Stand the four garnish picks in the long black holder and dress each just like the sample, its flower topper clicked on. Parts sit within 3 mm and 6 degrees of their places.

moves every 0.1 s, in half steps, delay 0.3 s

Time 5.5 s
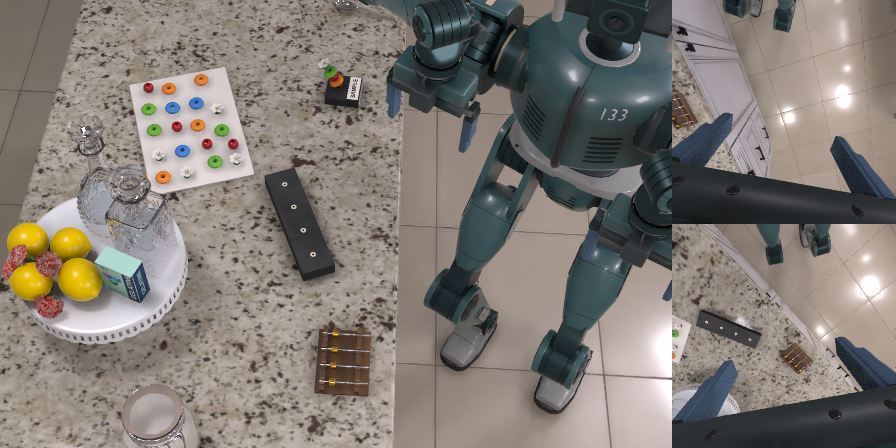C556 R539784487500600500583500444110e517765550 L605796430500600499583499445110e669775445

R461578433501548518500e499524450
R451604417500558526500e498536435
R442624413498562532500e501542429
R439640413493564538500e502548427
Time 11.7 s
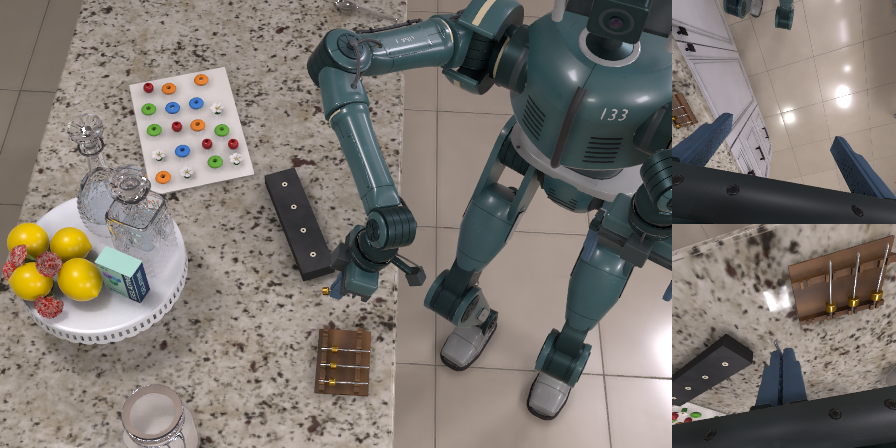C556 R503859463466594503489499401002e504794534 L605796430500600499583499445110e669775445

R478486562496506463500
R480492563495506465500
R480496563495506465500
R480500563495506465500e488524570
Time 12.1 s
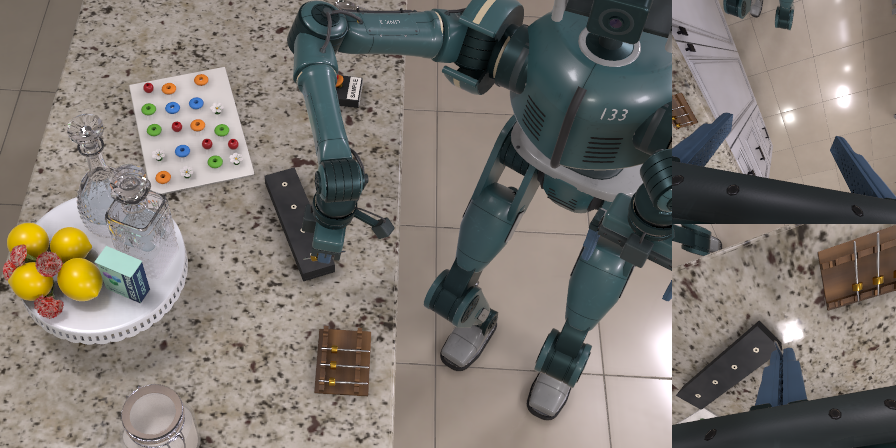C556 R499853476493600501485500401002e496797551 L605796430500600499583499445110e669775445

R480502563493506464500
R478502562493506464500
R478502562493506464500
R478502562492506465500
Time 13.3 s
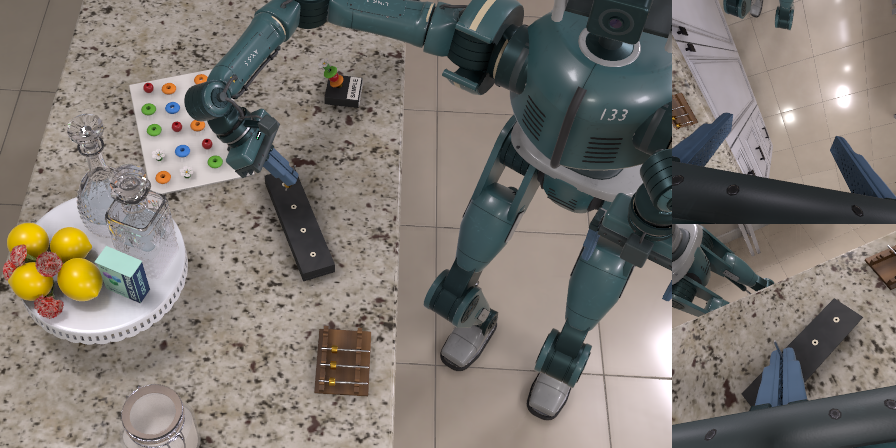C556 R484853517565573480471500404002e492815590 L605796430500600499583499445110e669775445

R494532521498502490500
R497534510499500494500
R499530502
R500516497500500500500
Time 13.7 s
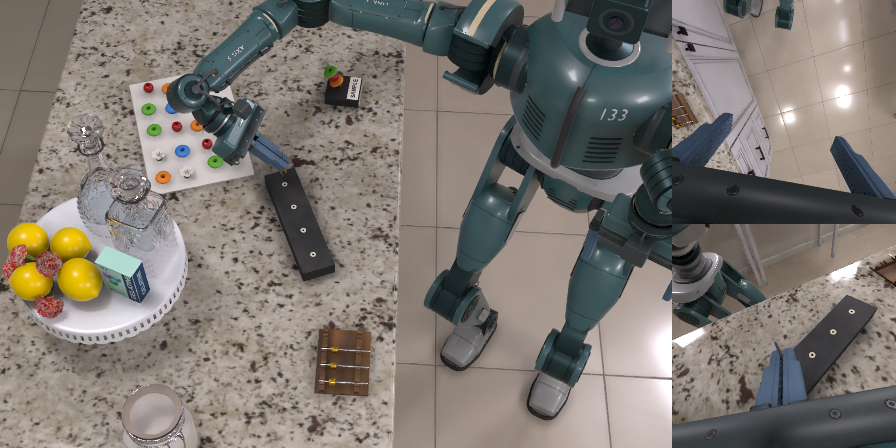C556 R481856526576559475468500405002e493818593 L605796430500600499583499445110e669775445

hold
hold
R503500503
R506500502
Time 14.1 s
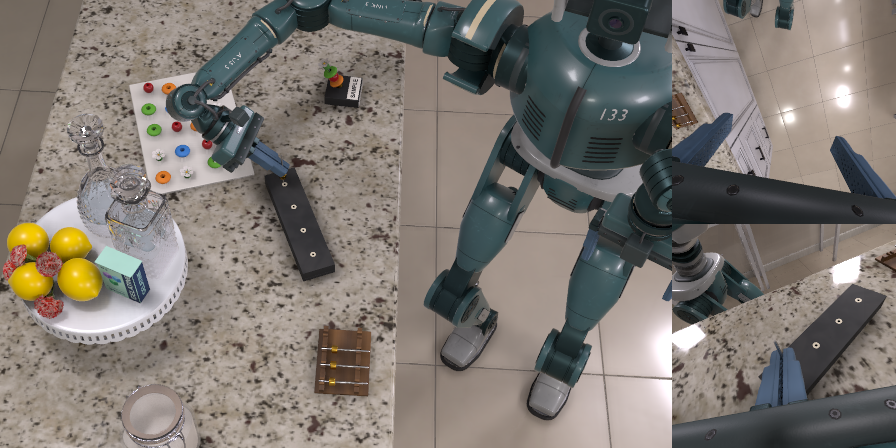C556 R481862527578557474468500405002e493820593 L605796430500600499583499445110e669775445

R504498501
hold
hold
hold
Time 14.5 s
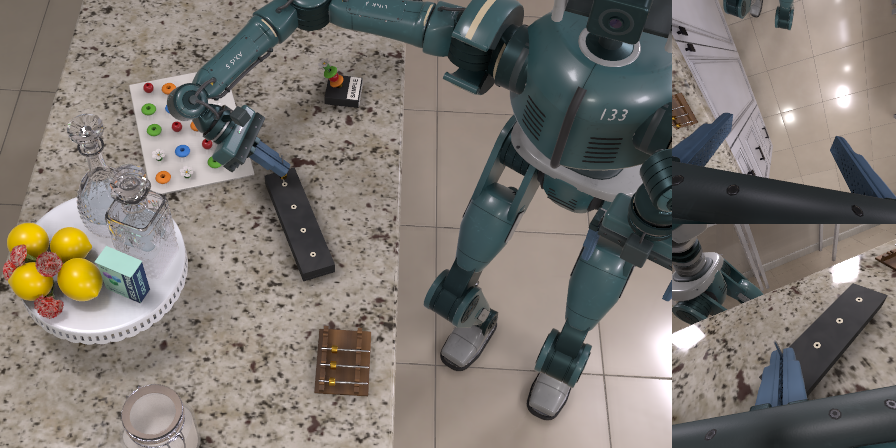C556 R481862527578557474468500405002e493820594 L605796430500600499583499445110e669775445

R498502499
R500504497
R501506498
R501508498
R500510500
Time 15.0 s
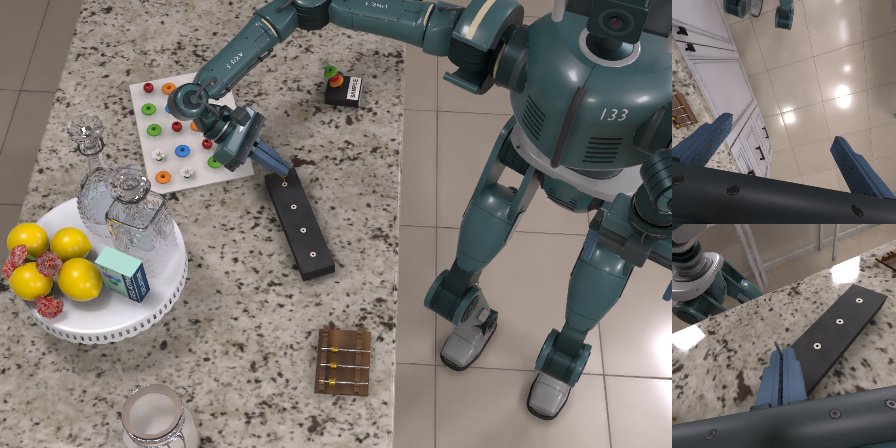C556 R481862527578557474468500405002e493820594 L605796430500600499583499445110e669775445

R500510500
R500506500
hold
hold
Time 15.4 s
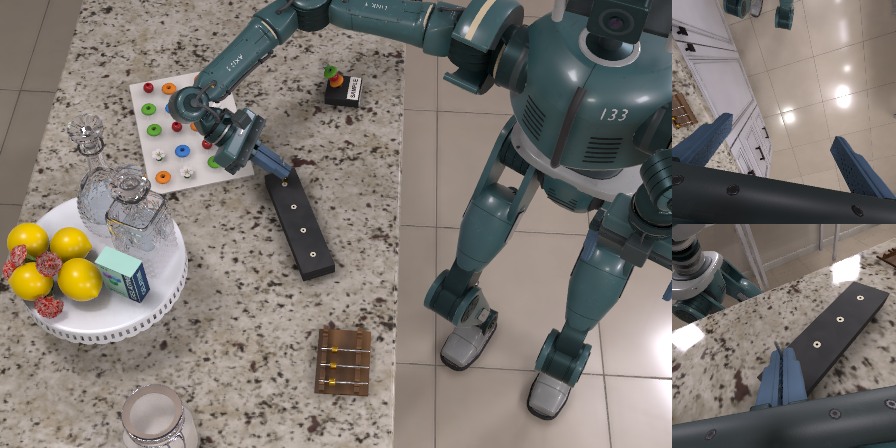C556 R481864527578557474468500405002e493820593 L605796430500600499583499445110e669775445

R500508500
R500516500
R500516500
R500512500
R500506500
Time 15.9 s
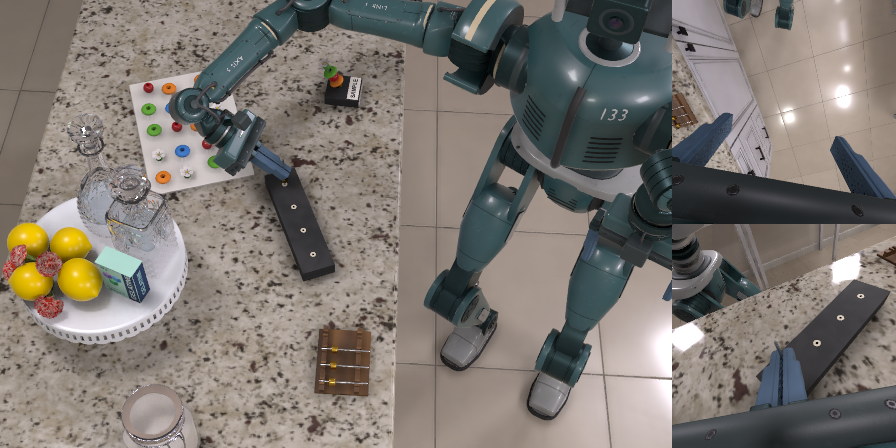C556 R481865527578557474468500405002e493820593 L605796430500600499583499445110e669775445

R500504500500500500515
hold
R500500500
hold
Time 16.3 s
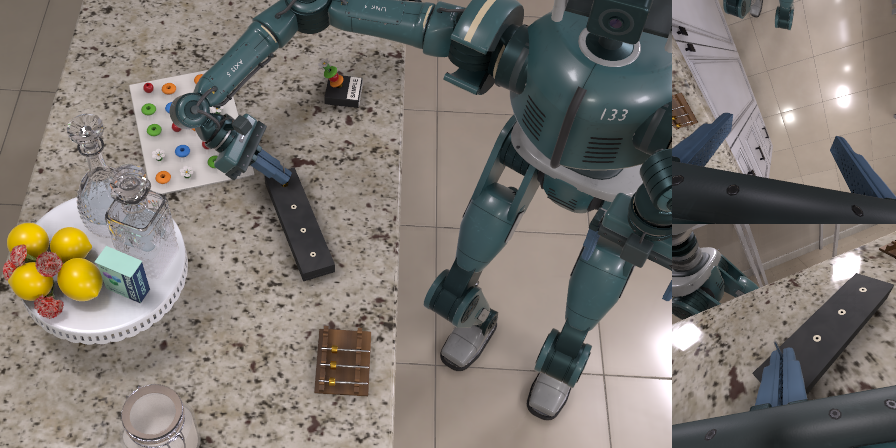C556 R481867527578557474468500405002e492821593 L605796430500600499583499445110e669775445

hold
hold
R493476502e500488500 Le500500500
R485450503
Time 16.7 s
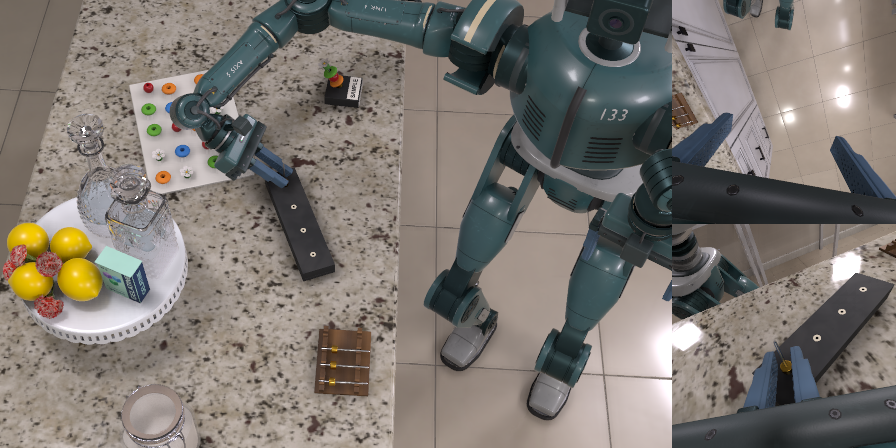C556 R481867527578557474468500405017e492821592 L605796430500600499583499445110e669775445

R484428497501500506500
R489424488504498511500
R500446464507496521500
R515480440509494530500
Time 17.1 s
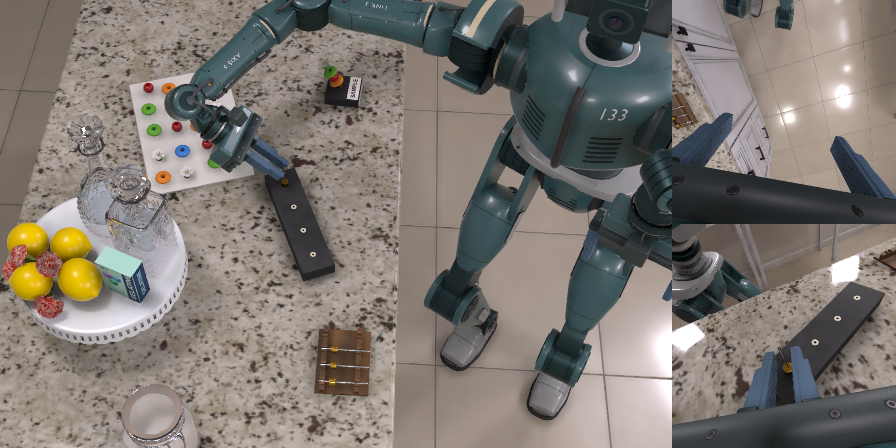C556 R479860527578557474468500405017e492819592 L605796430500600499583499445110e669775445

R522498428511494534500
R525502428511494534500
R527502432508494535500e496470461
R527502432508494535500
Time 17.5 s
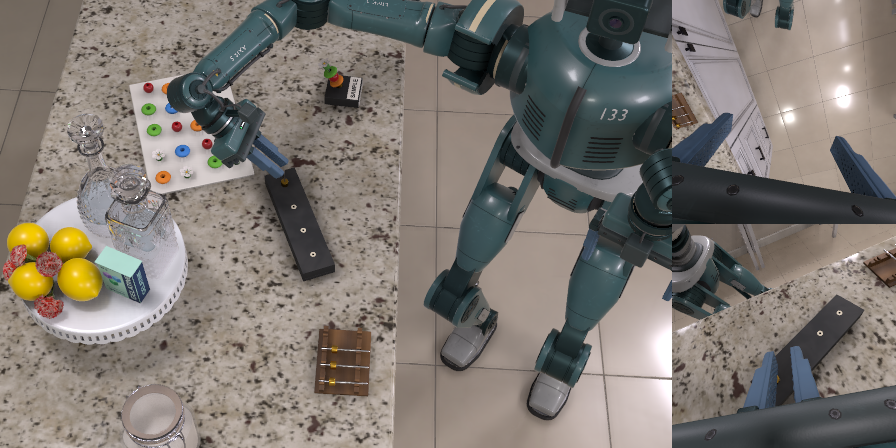C556 R480851520569569479471500404017e492815589 L605796430500600499583499445110e669775445

R528502430508496535500
R528504427508496537500
R526500429507494536500
R526498429507494536500
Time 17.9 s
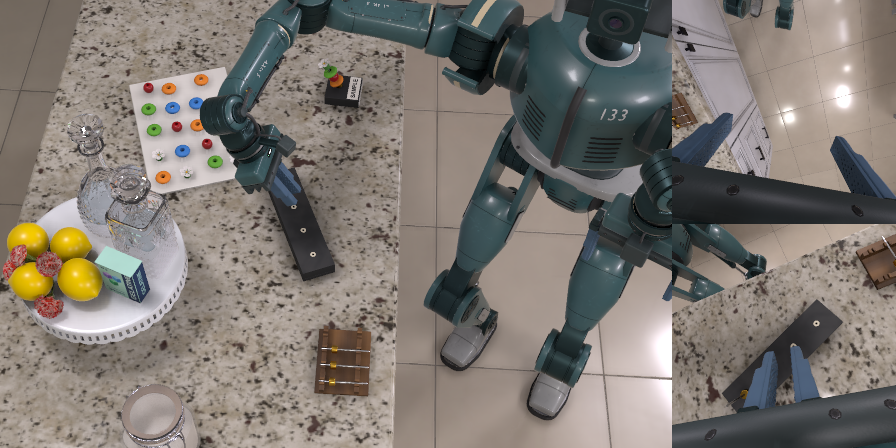C556 R486852503546588489476500403017e491809580 L605796430500600499583499445110e669775445

R527498432507494536500
R525502430507494536500
R523508429507494536500
R523514426505494535500e529470416
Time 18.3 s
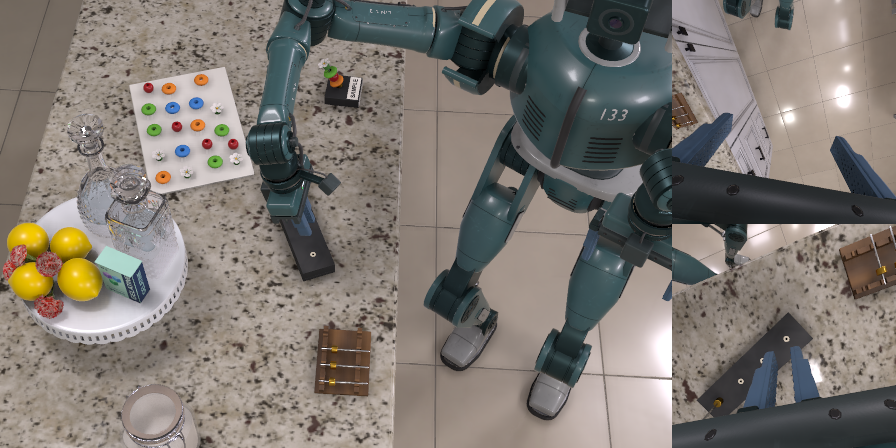C556 R492852487521598496480500402017e491803567 L605796430500600499583499445110e669775445

R525520428505494535500
R524522432504496537500
R524530432504494537500
R524532432504494537500
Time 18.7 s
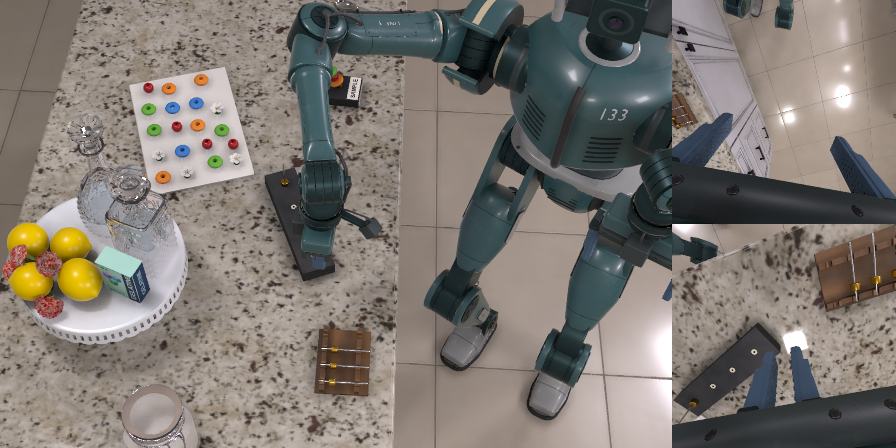C556 R498854472495600501484500401017e496797549 L605796430500600499583499445110e669775445

R524538432504494537500
R522540431504494537500
R519538438502494532500
R516532448500494528500
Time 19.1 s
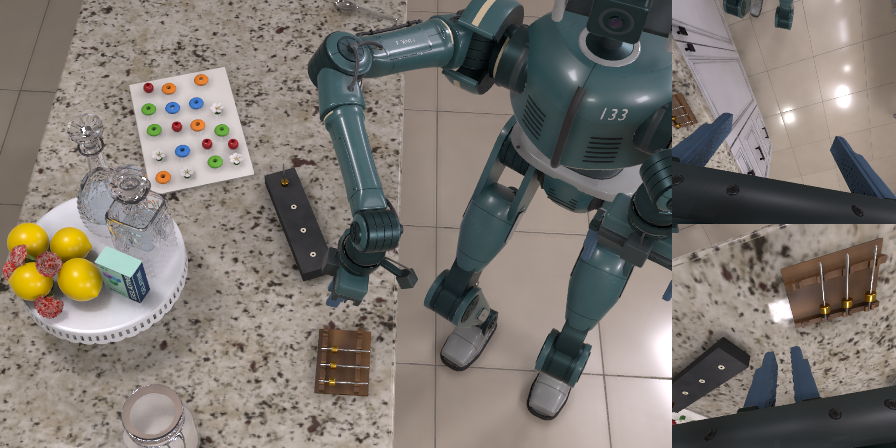C556 R503861457468595504488500401017e505795531 L605796430500600499583499445110e669775445

R510524465501496521500
R508514478500498513500
R504506488499500507500
R501502496
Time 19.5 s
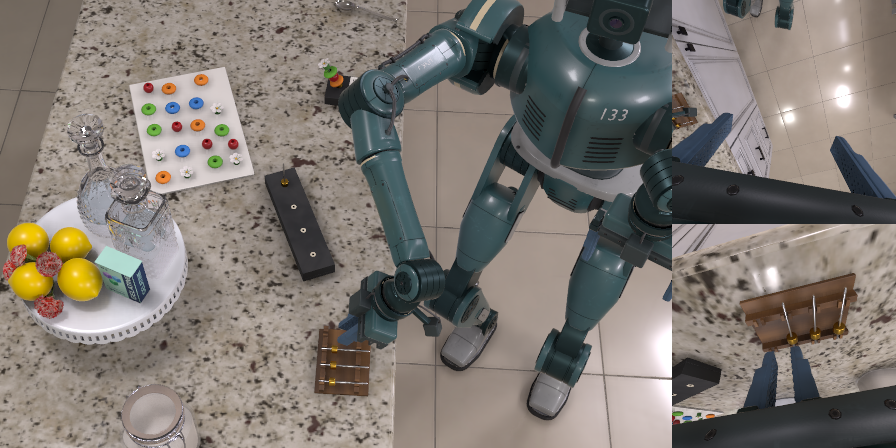C556 R507869445447585504492500400017e518799514 L605796430500600499583499445110e669775445

hold
hold
hold
R497512500
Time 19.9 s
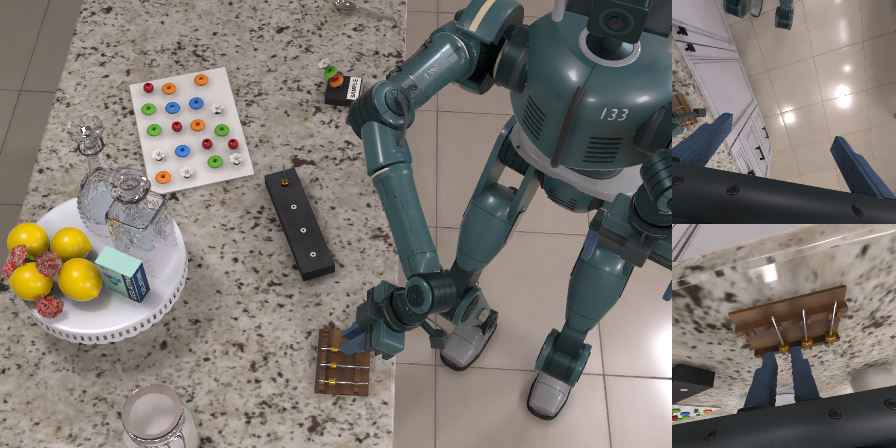C556 R508870442443582505492500400017e522802510 L605796430500600499583499445110e669775445

R496526502
R496532502
R497528500
R498522499
R501514498
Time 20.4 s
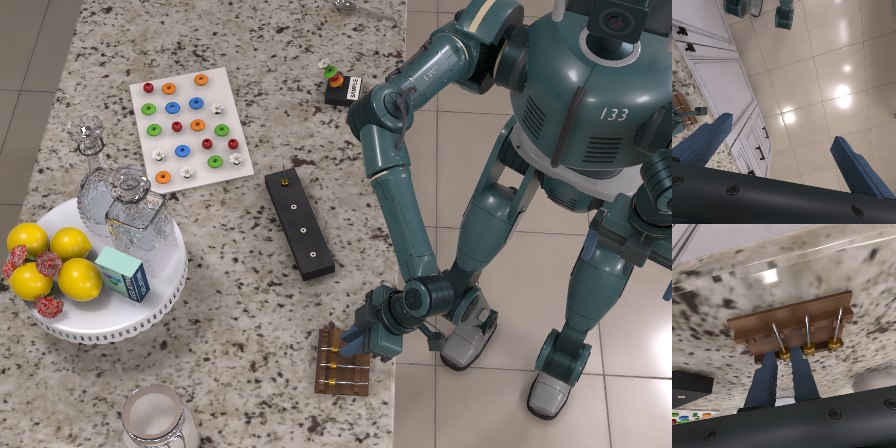C556 R507874443443582505492500400017e521803510 L605796430500600499583499445110e669775445

R501506498
hold
hold
R500500500500498500483
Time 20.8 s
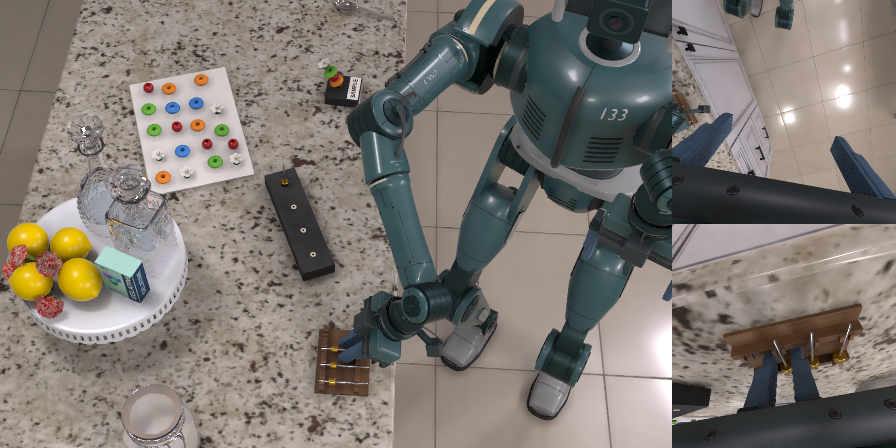C556 R507878442443582505492500400017e522806509 L605796430500600499583499445110e669775445

hold
hold
hold
R500494500
R500482500
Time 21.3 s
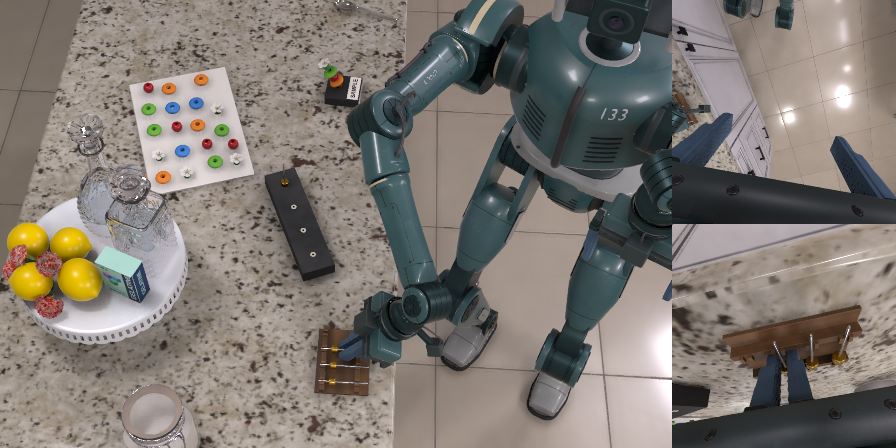C556 R507878442443582504493500400004e521806509 L605796430500600499583499445110e669775445

R500468500
R500462500
R500466500
R500474500
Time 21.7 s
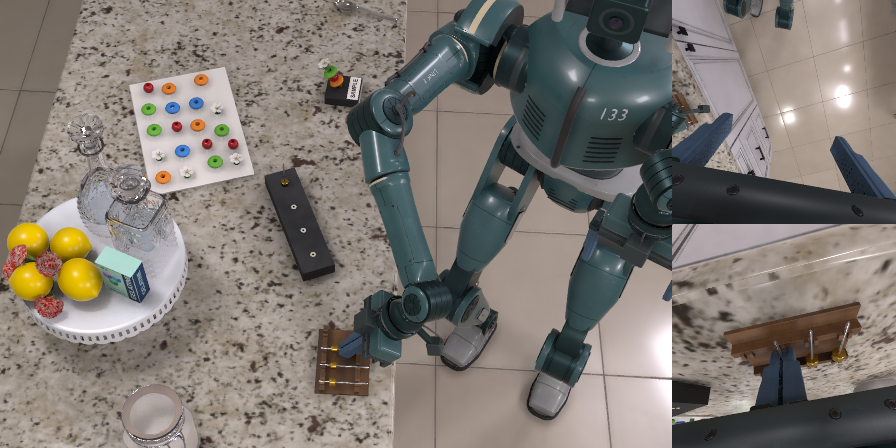C556 R507876442443582504493500400002e521805509 L605796430500600499583499445110e669775445

R500484500
hold
hold
hold
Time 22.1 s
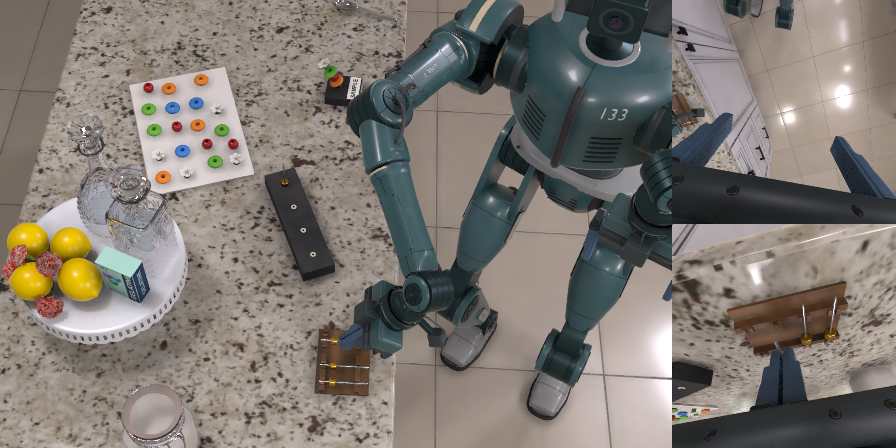C556 R507869442443582504493500400002e521801511 L605796430500600499583499445110e669775445

R497490513499502492500
R493478531499504482500
R488466547497504472500
R486462556496506466500
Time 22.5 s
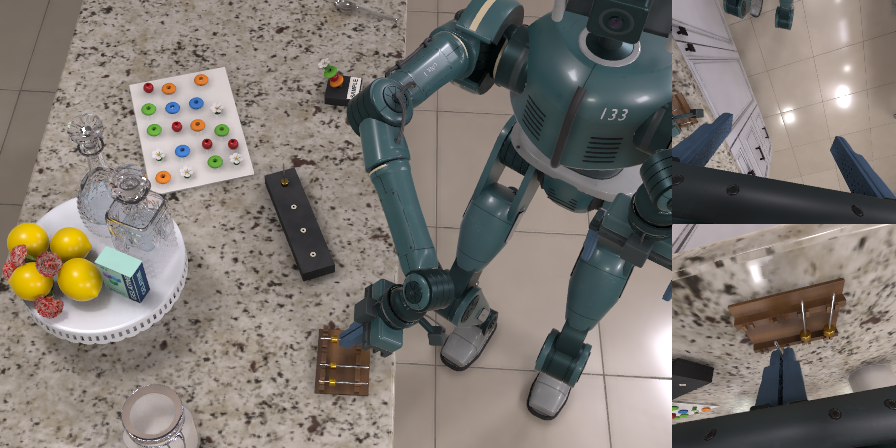C556 R507868442443582504493500400002e521801511 L605796430500600499583499445110e669775445

R484460559496506463500
R485462557497506462500
R484468559497506462500e457492573
R482474557498506465500
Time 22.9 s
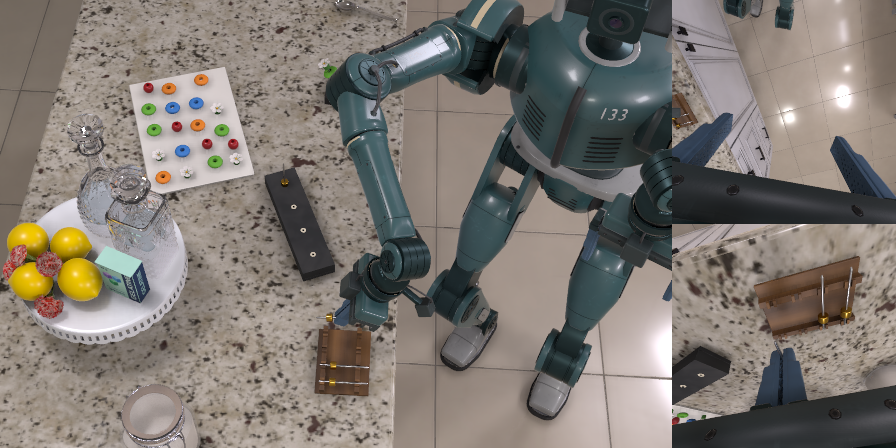C556 R505862451459591504490499401002e511796522 L605796430500600499583499445110e669775445

R481480559496506463500
R482486557496506463500
R484492559493506464500
R485496560493506464500
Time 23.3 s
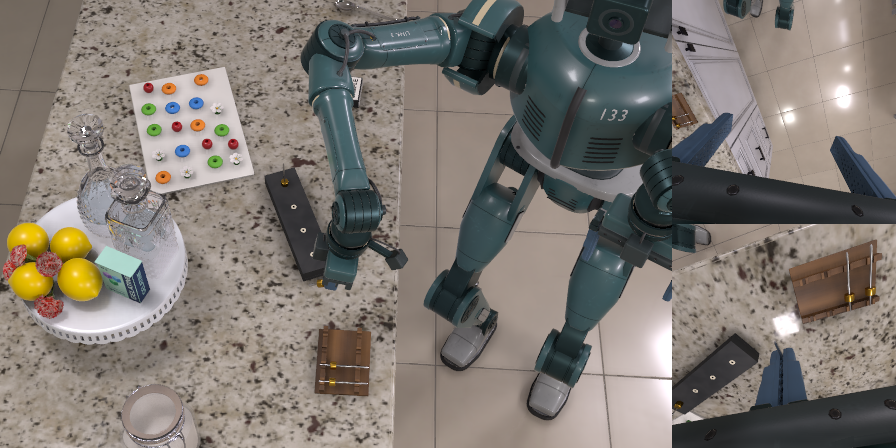C556 R501854464486599502485500401002e501795538 L605796430500600499583499445110e669775445

R484498559493506464500
R485500557495506465500
R483502556495506465500
R483502556493506464500
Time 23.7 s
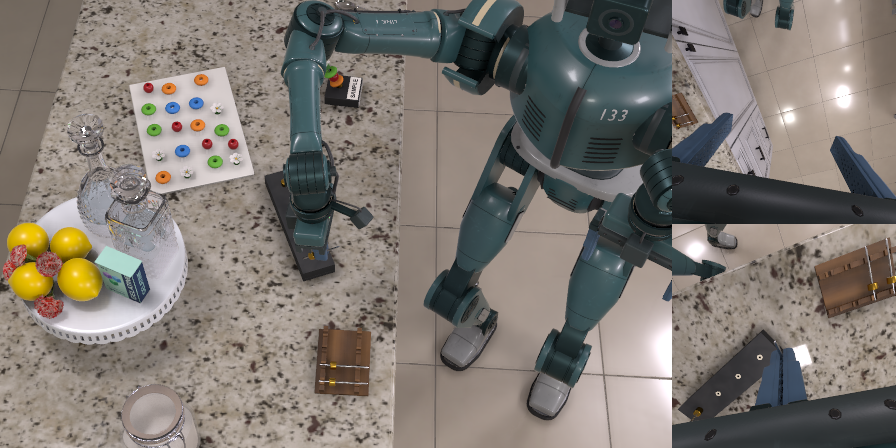C556 R498852477513599497481499402002e494799554 L605796430500600499583499445110e669775445

R483502556492506463500
R482502557490506464500
R482502557492506465500
R485500557492504465500
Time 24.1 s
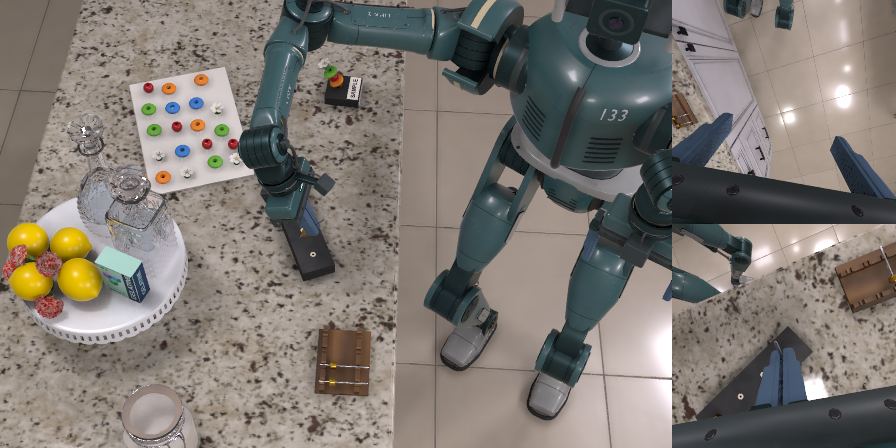C556 R494852489538592491477500403002e491806568 L605796430500600499583499445110e669775445

R485502557490504464500
R485506554491506467500
R487510546491506473500
R488512537495504478500
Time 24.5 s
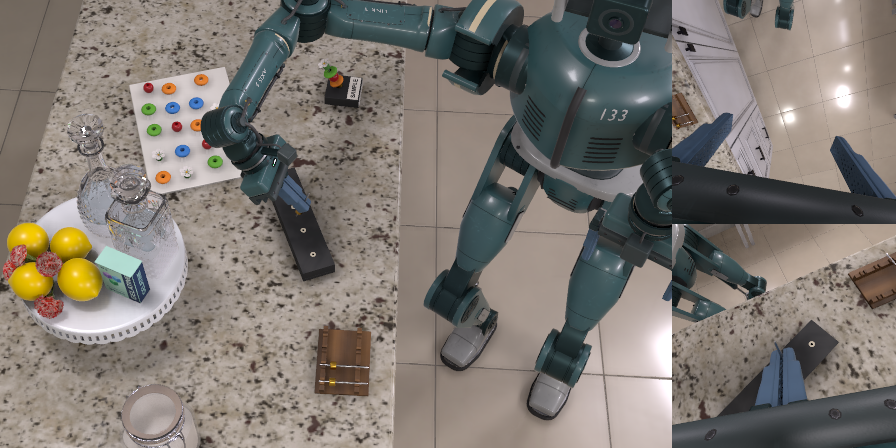C556 R490852502561578483472500404002e490813579 L605796430500600499583499445110e669775445

R492522527495502483500e501506508
R493532518496500489500
R495534509499500494500
R497530503
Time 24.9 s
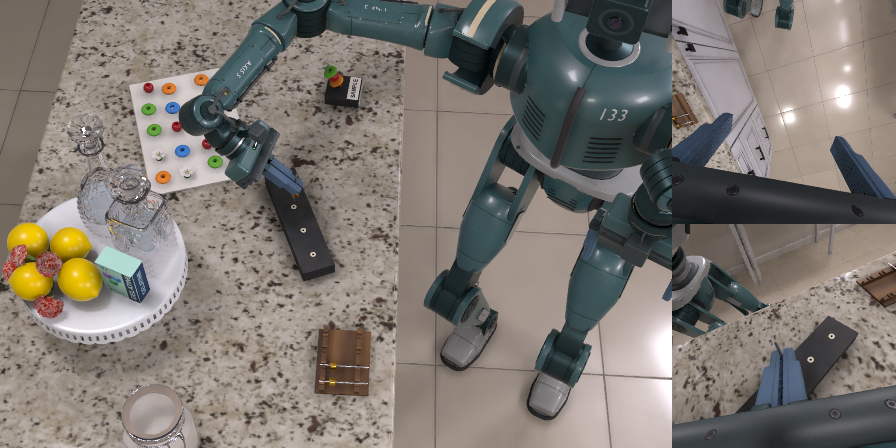C556 R487854512575562475469500405002e491817586 L605796430500600499583499445110e669775445

R500518500500500500500
hold
hold
hold
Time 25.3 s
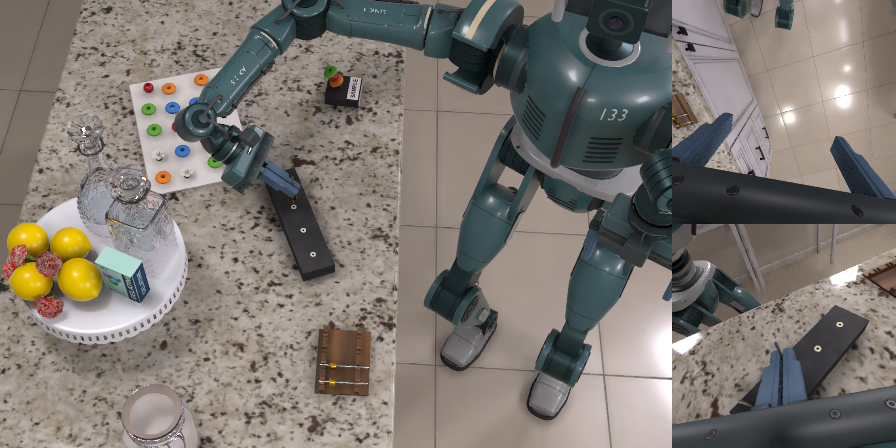C556 R486861514578557474468501405002e491819586 L605796430500600499583499445110e669775445

R498502499
R498506499
R498508499
R500508500
R501508498
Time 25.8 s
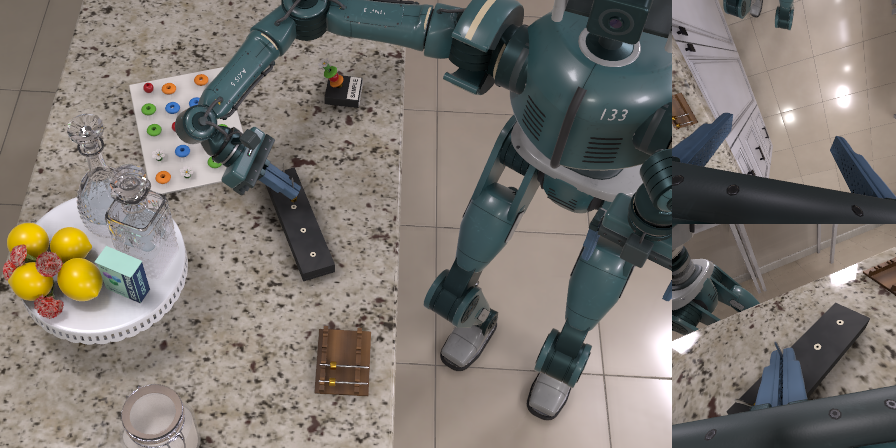C556 R486861514578557474468500405002e491819586 L605796430500600499583499445110e669775445

R500510500
R500506500
hold
hold
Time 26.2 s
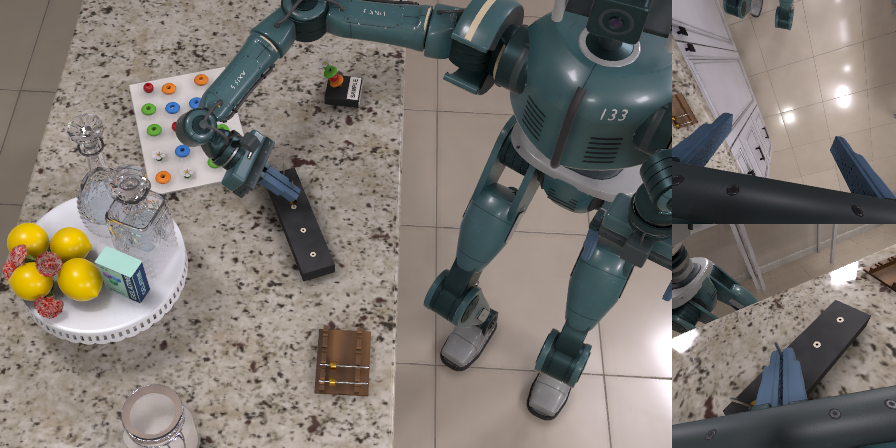C556 R486863514578557474468500405002e491820586 L605796430500600499583499445110e669775445

R500508500
R500516500
R500518500
R500512500
